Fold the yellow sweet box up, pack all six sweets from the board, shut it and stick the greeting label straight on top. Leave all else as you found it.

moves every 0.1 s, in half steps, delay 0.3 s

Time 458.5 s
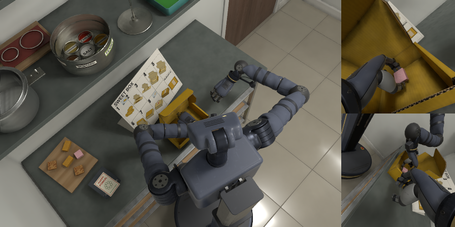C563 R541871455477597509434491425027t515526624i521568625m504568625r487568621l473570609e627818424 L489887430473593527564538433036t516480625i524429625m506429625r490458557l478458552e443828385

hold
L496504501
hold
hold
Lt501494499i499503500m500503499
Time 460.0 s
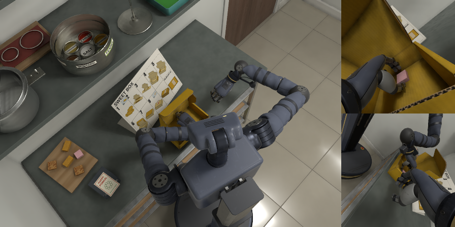C563 R541871455476597509434491425027t515526624i521568625m504568625r487568621l473570609e627818424 L488889432470590532562544435044t516481624i524423626m506422626r490458559l478459553e444831384

L500506498t498509501
Lt498510500r500502503l500500502
Lt498511500r500500502l501500502
hold
Lt498512500l501500501e497508495
L504498493497502497500l500500501
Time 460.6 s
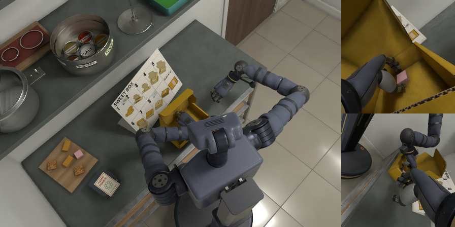C563 R541871455476597509434491425027t515526624i521568625m504568625r487568621l473570609e627818424 L488889432469590532563544436045t515482624i524422626m506421626r490460565l478460558e444831384

L508486490491502492500t498513500e490506492
L514472484486500487500t499510500
L519462477481500482500t501497500
L524456472478500479500t501492500
L524454466474500476500t501492500e486490499
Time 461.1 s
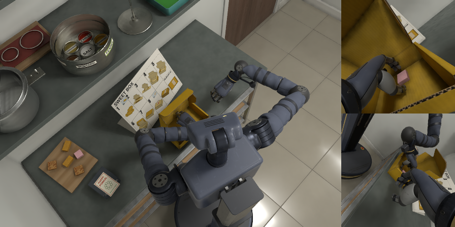C563 R541871455476597509434491425027t515526624i521568625m504568625r487568621l473570609e627818424 L489887431473592528564539433057t514493624i524422626m506421626r490460566l478461559e442832382

L521450451476500479500t501495500e481460512
L512446435481500482500e477432520
L488458420486498487500e463432509
L466476411488498489500e449450491
L448490409490498492500e438466474
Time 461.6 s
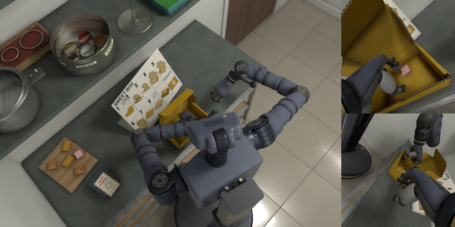C563 R541871455476597509434491425027t515526624i521568625m504568625r487568621l473570609e627818424 L496875420492599509569512428049t515486624i524422626m506421626r490460566l478461559e437824384

L436496409493496494500e433478461
L424498414
L416498425498500500500e418482433
L405496457498502500500
L393494492498504502500
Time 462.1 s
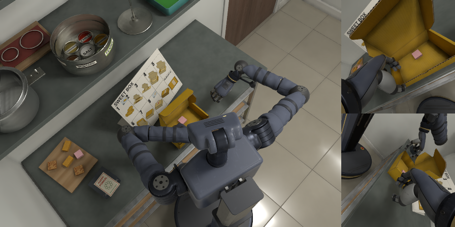C563 R541870455476597509434491425027t515526624i521568625m504568625r487568621l473570609e627818424 L484870396500600501571501429049t515485624i524422626m506421626r490460566l478461559e420815376

L387494511498506502500e409438382
L385494510500508500500
L388492509500506500500
L388492507500504500500e457462366
L387496502500498500500
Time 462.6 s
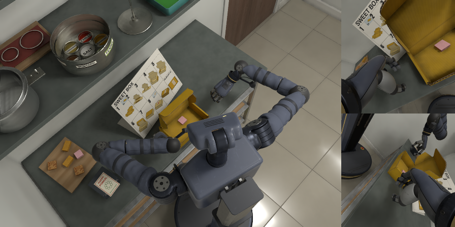C563 R541871455476597509434491425027t515526624i521568625m504568625r487568621l473570609e627819424 L457868390500600500568500427049t515485624i524422626m506421626r490460566l478461559e396803347

L386498496502494500500
L388502490502492500500e494488394
L390502489500492500500
L389500491500490500500
L388500490500490500500
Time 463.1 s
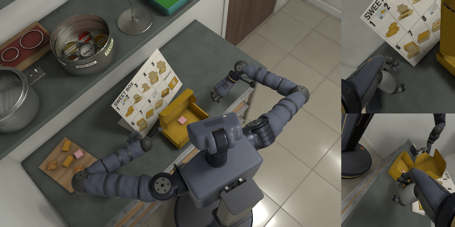C563 R541871455476597509434491425027t515526624i521568625m504568625r487568621l473570609e627818424 L426867391500600500568500427049t515485624i524422626m506421626r490460566l478461559e389796314

L386502490502490502500
L388504490502492502500
L391506485500492500500
L390508479500490500500e506496471
L390510477500490502500
